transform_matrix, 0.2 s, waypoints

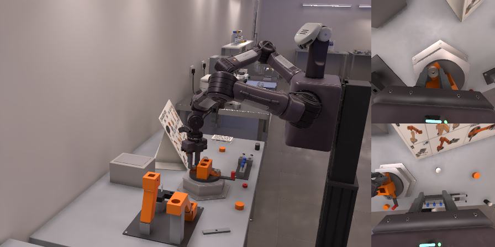R 486 -98 1042, 0 0 -100, 10 -99 0, 46. L 503 134 904, 0 0 -100, -53 -85 0, 26. Base. Camera 43 1473 1525, 34 -90 -29, -93 -36 4
right matrix: 0.995 0.101 0.001 0.486 0.101 -0.995 0.001 -0.098 0.001 0.000 -1.000 1.042; gripper: 0.046
left matrix: 0.850 -0.526 0.002 0.503 -0.526 -0.850 -0.003 0.134 0.004 0.002 -1.000 0.904; gripper: 0.026
base: 0.000 0.000 0.000

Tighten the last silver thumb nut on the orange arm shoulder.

right matrix: 0.995 0.101 0.001 0.486 0.101 -0.995 0.000 -0.098 0.001 0.000 -1.000 1.042
left matrix: 0.751 -0.660 0.007 0.503 -0.660 -0.751 -0.001 0.135 0.006 -0.003 -1.000 0.903; gripper: 0.041
